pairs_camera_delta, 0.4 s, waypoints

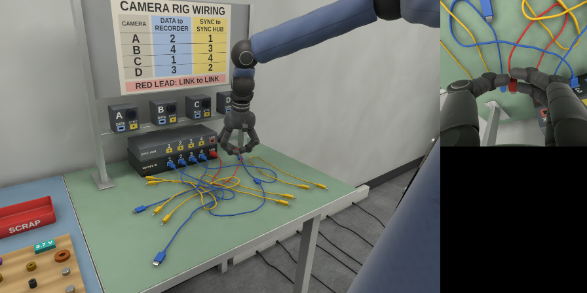R 62 22 1080, -4 86 51, -99 1 -11, 5, tips 0 -18 159, 15 3 159, -15 16 160. Base. Camera 1296, 2 -93 -38

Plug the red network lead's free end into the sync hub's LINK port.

position x=-47 y=-19 z=+0 rotation rx=+2.3 ry=-17.3 rz=-10.3 grip=-5 thumb thumb_x=+0 thumb_y=+15 thumb_z=-9 index index_x=+0 index_y=-9 index_z=-5 middle middle_x=+0 middle_y=-14 middle_z=-6 | base forward=+0 left=+0 turn_left=-0.1
